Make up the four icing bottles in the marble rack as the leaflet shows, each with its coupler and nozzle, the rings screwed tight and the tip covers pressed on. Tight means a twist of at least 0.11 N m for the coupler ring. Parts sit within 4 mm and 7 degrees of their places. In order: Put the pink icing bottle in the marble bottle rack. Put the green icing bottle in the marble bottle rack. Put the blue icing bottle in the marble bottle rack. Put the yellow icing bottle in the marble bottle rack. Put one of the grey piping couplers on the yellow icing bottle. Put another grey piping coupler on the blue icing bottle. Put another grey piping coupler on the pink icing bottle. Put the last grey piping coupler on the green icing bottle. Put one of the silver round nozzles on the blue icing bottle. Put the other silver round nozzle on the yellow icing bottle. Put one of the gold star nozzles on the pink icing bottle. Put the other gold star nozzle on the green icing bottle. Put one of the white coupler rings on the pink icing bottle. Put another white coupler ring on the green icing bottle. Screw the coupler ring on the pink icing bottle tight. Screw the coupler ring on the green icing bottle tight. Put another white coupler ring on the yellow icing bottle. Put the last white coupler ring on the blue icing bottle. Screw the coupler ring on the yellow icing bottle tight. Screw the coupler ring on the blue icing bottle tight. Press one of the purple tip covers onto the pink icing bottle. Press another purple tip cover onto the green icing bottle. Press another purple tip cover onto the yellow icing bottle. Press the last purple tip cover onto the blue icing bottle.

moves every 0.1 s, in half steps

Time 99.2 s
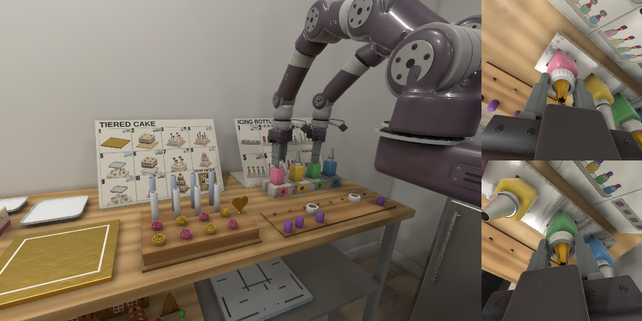C516 R579562475500600501537499593038e614458435 L539562456500600500571500571038e553454411

R502500494498608499500 L499500502499610502500
R503500497497610501500 L499500502501610503500
R503500497497610501500 L500500500502610501500
R501500496500612500500 L500500500502610501500
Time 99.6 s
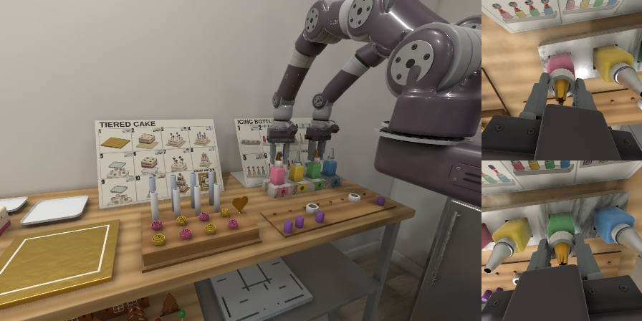C516 R579562475500600500593500538038e614458436 L539562457501600500600499498038e553454411

R501500496500612500500 L500500500501612503500
R501502496500608500500 L500500500501610503500
R503502497497610501500 L500500500501612503500
R501502498498610499500 L500500500503610503500
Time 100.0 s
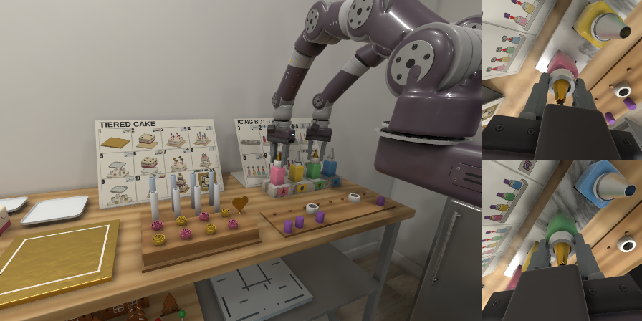C516 R580562475500600500591500459038e614458435 L539562456501600499567499426038e553455411

R501502498500610500500 L500500500503610503500
R501502498500610500500 L500500500504610501500
R501502498500610500500 L499500502502610501500
R499502497500610500500 L501500503502610501500
